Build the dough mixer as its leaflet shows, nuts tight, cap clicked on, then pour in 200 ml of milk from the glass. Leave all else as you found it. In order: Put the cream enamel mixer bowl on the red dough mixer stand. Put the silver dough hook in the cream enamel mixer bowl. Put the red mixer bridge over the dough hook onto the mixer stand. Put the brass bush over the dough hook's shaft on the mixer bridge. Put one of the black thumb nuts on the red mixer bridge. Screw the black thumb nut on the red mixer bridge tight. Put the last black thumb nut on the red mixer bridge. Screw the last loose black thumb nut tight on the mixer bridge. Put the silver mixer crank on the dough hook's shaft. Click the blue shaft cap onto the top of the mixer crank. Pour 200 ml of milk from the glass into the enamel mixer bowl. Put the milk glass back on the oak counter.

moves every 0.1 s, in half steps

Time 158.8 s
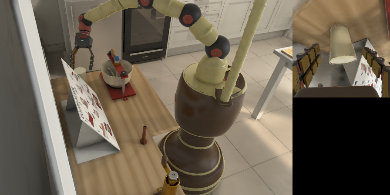C541 R424708542498571429599492490094e514609564

R500536458500500500460
R500526469500500500460
R500518478500500500460
R501508489
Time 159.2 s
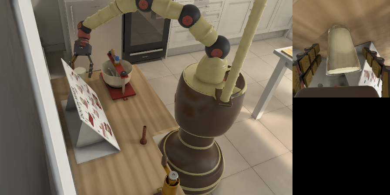C541 R424714535498571429599492490094e512611561

R504500497
R504494502499500502460
R502494501500500500460
R503496499500500500460
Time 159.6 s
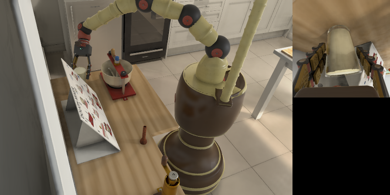C541 R424715535498570429599492490065e512612561

R501496498500500500460
R503498499500500500490
R503498499500500500490
R503498499500500500490
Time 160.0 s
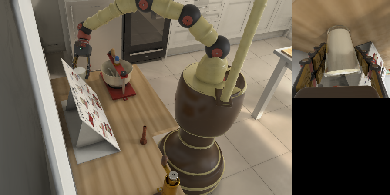C541 R424715535498570429599493490062e512611561

hold
hold
hold
R503490499
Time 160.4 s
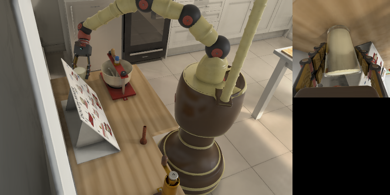C541 R424715535498570429599493490062e512611561

R503480499
R503466499
R504454502
R505444503500496500500
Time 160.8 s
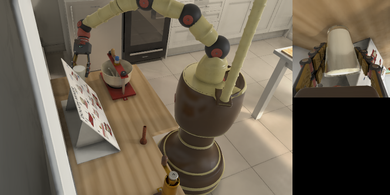C541 R424710535498571429599492490062e514608560

R507438503500494500500
R512432503500492500500
R518428504499490502500
R526422506499488502500
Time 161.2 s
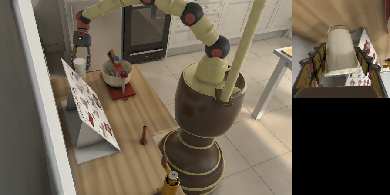C541 R426697535502571429600493495062e517602560

R536424509500488500500
R546432511498488499500
R554442513498486499500
R564454515498486499500
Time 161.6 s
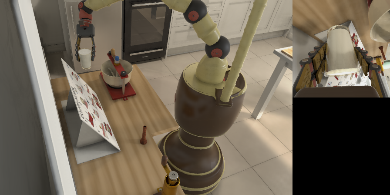C541 R435684537508571429600493504062e522593560

R568464515500486500500
R571474514500488500500
R568480515501490498500
R562486514501490498500
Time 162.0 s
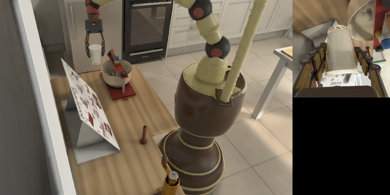C541 R449679541513571431599493512062e530584560

R554492513500492500500
R545498508498494499500
R537504507
R523508507
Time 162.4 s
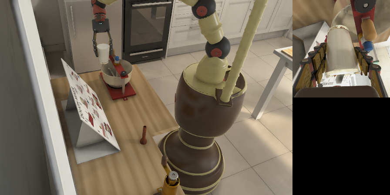C541 R458679543516570431598493516062e534580561

R512508503
R506504501
hold
hold
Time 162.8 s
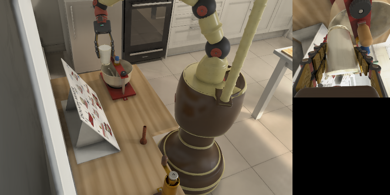C541 R459681544517570431598493516062e535581561

hold
hold
hold
R501496503516500508500
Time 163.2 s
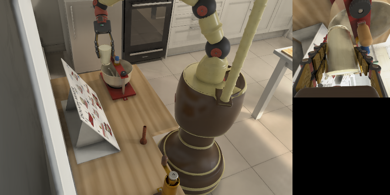C541 R459681544516570431598493516062e535581561

R501498507531500513500
R505492504539500517500
R504492502537500516500
R500492500533500514500
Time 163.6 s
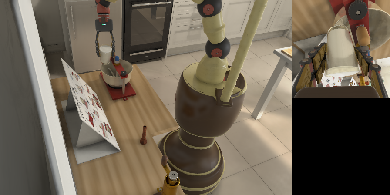C541 R460681545508586450599500515062e543572554

R500494500530500512500
R502494501526500510500
R503492499522498510500
R503492499520498510500
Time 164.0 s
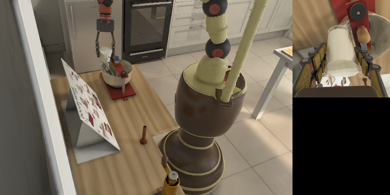C541 R459681544500594467599505515062e550566548

R504492497520500510500
R504492497521500508500
R504490497521500508500
R503492499519500507500
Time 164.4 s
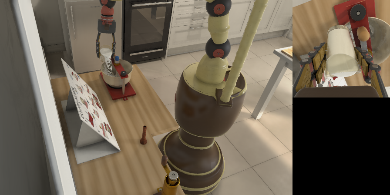C541 R459681544494598481598509517062e555563543

R503492499516500508500
R504492500516500508500
R504492500516500508500
R502492501517500506500
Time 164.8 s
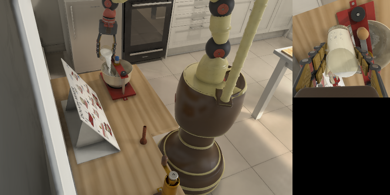C541 R460680543488599493598513518062e559560539

R502492501515500505500
R502494501513500506500
R502492501513500506500
R504490500513500506500
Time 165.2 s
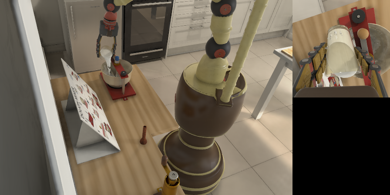C541 R460680543484599504597515519062e562559537

R504492500513500506500
R504494500513500506500
R502492501511500505500
R502494501511500505500
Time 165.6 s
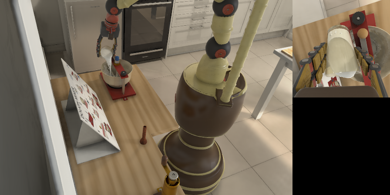C541 R460679543480597512596517520062e564558535

R503494499511500505500
R504494500512500503500
R504492500512500503500
R503492499509500504500
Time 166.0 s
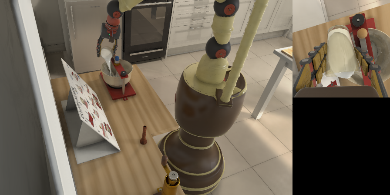C541 R460679543477595520596518522062e565558533

R503492499509500504500
R504494502511500505500
R504494500511500505500
R504494497511500505500
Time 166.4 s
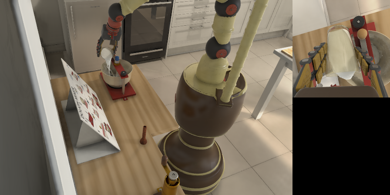C541 R460679542474593527595520523062e567558531

R503492499513500506500
R503494499513500506500
R504494497513500506500
R504494497513500504500
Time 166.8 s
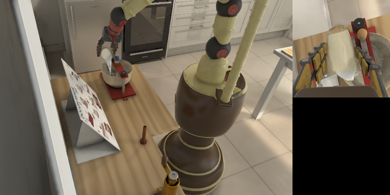C541 R460678542470589535594522525062e568558529

R504492497513500504500
R504494500511500505500
R503494499509500504500
hold
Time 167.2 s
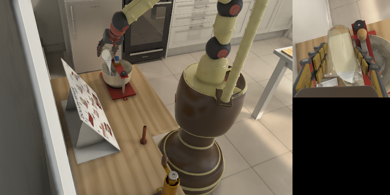C541 R461678541467585542594523527062e568559527

hold
hold
hold
hold
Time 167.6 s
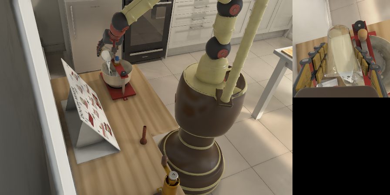C541 R460678541467584543594523527062e568559527

hold
hold
R503496504497500501500
R504498506485500495500
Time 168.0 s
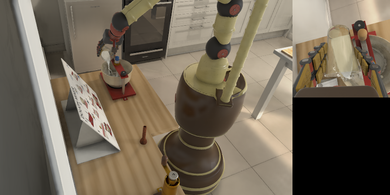C541 R460678541467585542594523527062e568559527

R502500510470500488500
R499502511463500484500
R497502510463500484500
R498502508463500484500
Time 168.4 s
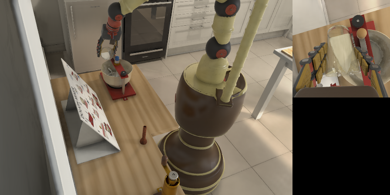C541 R460679543477595522596519522062e565558532

R500502504462500486500
R500502504462500486500
R502502505460500485500
R500500504460500485500
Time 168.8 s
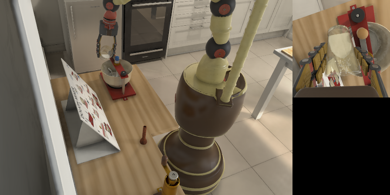C541 R460680543488599495598512518062e559560539

R500500504462498486500
R499500506462498486500
R501498507465500485500
R502498505476500490500
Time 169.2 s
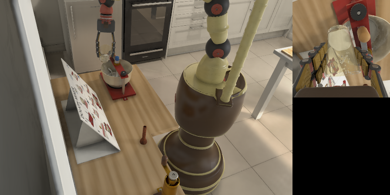C541 R459681544499595470599506516062e550565547

hold
hold
hold
hold
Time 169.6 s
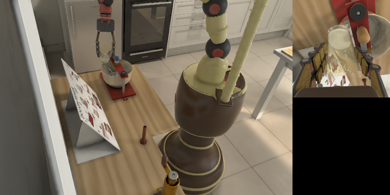C541 R459681544501594466599505516062e549566548

hold
R501494503487500494500
R502490501470502488500
R503486504458502482500
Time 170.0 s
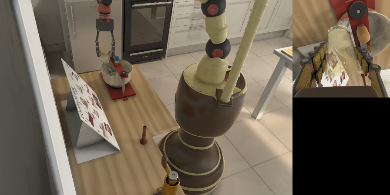C541 R459680544505590457599502515062e546569551

R499480502453500482500
R487480498467500486500
R472486493485502495500
R456492485496506500500
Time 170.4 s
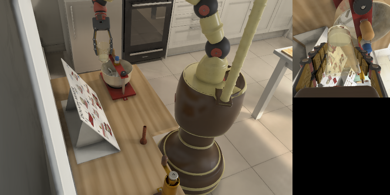C541 R456678544513577438599495515062e537577558

R444500482498508499500
R429508481496510498500
R417512482496514500500
R418524480493516501500
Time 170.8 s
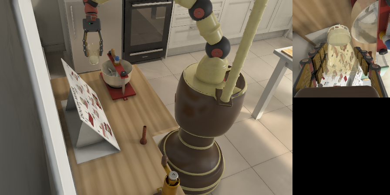C541 R441680540510576436599494508062e528585558

R427534480493516501500
R439554484493516501500
R451570487495518502500
R466584492495516502500
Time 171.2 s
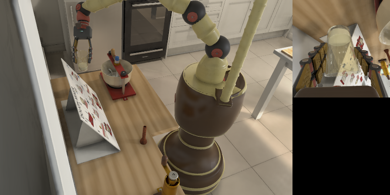C541 R427691536503573432600494498062e519597559

R478586494496514500500
R490580497496512500500
R496568498
R502554501
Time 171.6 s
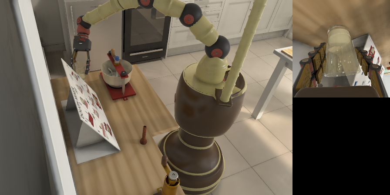C541 R424708535498571429599493491062e514607560

R504542502
R504526502
R504514502
R502504501
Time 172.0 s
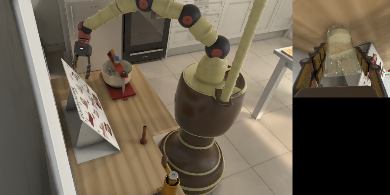C541 R424715535498571429599493490062e513611561

hold
hold
R502496501500500500500
hold
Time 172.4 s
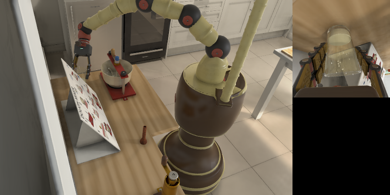C541 R424715535498570429599493491062e512612561

hold
hold
hold
hold
